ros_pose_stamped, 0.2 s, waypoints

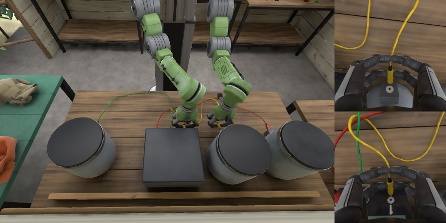R 584 27 37, -1 0 -100, 3 100 0, 0, tips 18 -8 131, 18 4 131, -18 11 129, -18 -12 129. L 579 192 35, 0 0 -100, -7 100 0, 0, tips 18 8 132, 18 -5 131, -18 -12 129, -18 12 129. Base. Camera 943 -81 709, -55 3 -84, 2 100 2
right_pose: {position: {x: 0.5837, y: 0.0273, z: 0.0369}, orientation: {x: -0.016, y: -1.000, z: -0.002, w: 0.005}}
right_gripper: {position: 0.0000}
right_thumb: {thumb_x: 0.0179, thumb_y: -0.0080, thumb_z: 0.1314}
right_index: {index_x: 0.0184, index_y: 0.0043, index_z: 0.1305}
right_middle: {middle_x: -0.0184, middle_y: 0.0114, middle_z: 0.1289}
right_ring: {ring_x: -0.0184, ring_y: -0.0124, ring_z: 0.1295}
left_pose: {position: {x: 0.5789, y: 0.1915, z: 0.0354}, orientation: {x: -0.033, y: 0.999, z: -0.002, w: 0.001}}
left_gripper: {position: 0.0000}
left_thumb: {thumb_x: 0.0181, thumb_y: 0.0075, thumb_z: 0.1316}
left_index: {index_x: 0.0184, index_y: -0.0046, index_z: 0.1310}
left_middle: {middle_x: -0.0184, middle_y: -0.0117, middle_z: 0.1292}
left_ring: {ring_x: -0.0184, ring_y: 0.0122, ring_z: 0.1286}
base: {forward: 0.0000, left: 0.0000, turn_left: 0.000}

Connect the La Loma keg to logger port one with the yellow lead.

right_pose: {position: {x: 0.5905, y: 0.0278, z: 0.0369}, orientation: {x: -0.024, y: -1.000, z: -0.003, w: 0.001}}
right_thumb: {thumb_x: 0.0180, thumb_y: 0.0103, thumb_z: 0.1167}
right_index: {index_x: 0.0184, index_y: -0.0214, index_z: 0.1084}
right_middle: {middle_x: -0.0184, middle_y: -0.0129, middle_z: 0.1111}
right_ring: {ring_x: -0.0184, ring_y: 0.0133, ring_z: 0.1112}
left_pose: {position: {x: 0.5852, y: 0.1928, z: 0.0344}, orientation: {x: -0.033, y: 0.999, z: -0.002, w: 0.002}}
left_thumb: {thumb_x: 0.0183, thumb_y: -0.0115, thumb_z: 0.1164}
left_index: {index_x: 0.0184, index_y: 0.0223, index_z: 0.1080}
left_middle: {middle_x: -0.0184, middle_y: 0.0142, middle_z: 0.1112}
left_ring: {ring_x: -0.0184, ring_y: -0.0123, ring_z: 0.1118}
